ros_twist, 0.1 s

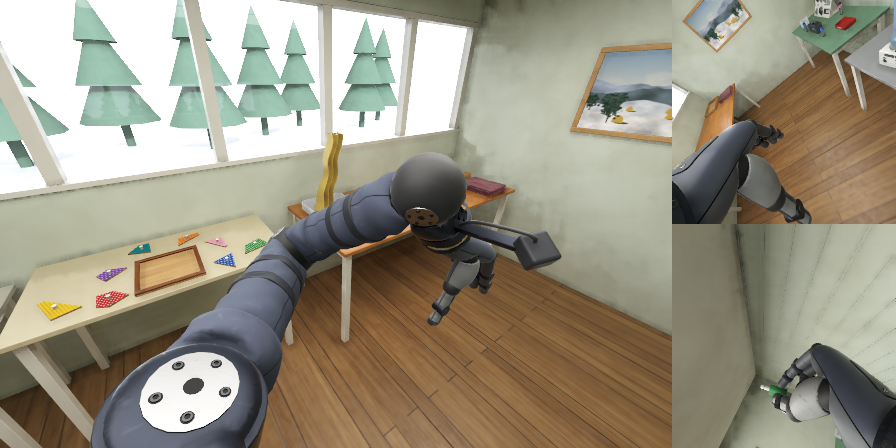R 556 -318 1129, 91 16 39, 17 -99 0, 0, tips 15 37 124, 16 60 125, 6 45 66, -10 42 59, -22 41 53. L 430 218 590, 0 0 -100, -100 0 0, 96, tips 15 12 123, 21 -106 124, 4 -106 125, -13 -107 122, -28 -104 102. Base. Head 55 28. Camera 102 75 883, 51 72 -47, 82 -57 0

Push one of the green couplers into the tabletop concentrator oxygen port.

right_twist: {linear: {x: 0.000, y: 0.000, z: 0.000}, angular: {x: 0.00, y: 0.00, z: 0.00}}
right_gripper: {position: 0.000}
right_thumb: {thumb_x: 0.000, thumb_y: 0.000, thumb_z: 0.000}
right_index: {index_x: 0.000, index_y: 0.000, index_z: 0.000}
right_middle: {middle_x: 0.000, middle_y: 0.000, middle_z: 0.000}
right_ring: {ring_x: 0.000, ring_y: 0.000, ring_z: 0.000}
right_little: {little_x: 0.000, little_y: 0.000, little_z: 0.000}
left_twist: {linear: {x: 0.000, y: 0.000, z: 0.000}, angular: {x: 0.00, y: 0.00, z: 0.00}}
left_gripper: {position: 0.096}
left_thumb: {thumb_x: 0.000, thumb_y: 0.000, thumb_z: 0.000}
left_index: {index_x: 0.000, index_y: 0.000, index_z: 0.000}
left_middle: {middle_x: 0.000, middle_y: 0.000, middle_z: 0.000}
left_ring: {ring_x: 0.000, ring_y: 0.000, ring_z: 0.000}
left_little: {little_x: 0.000, little_y: 0.000, little_z: 0.000}
cmd_vel: {linear: {x: 0.299, y: 0.000}, angular: {z: 0.00}}
head: {pan: 0.00, tilt: 0.00}
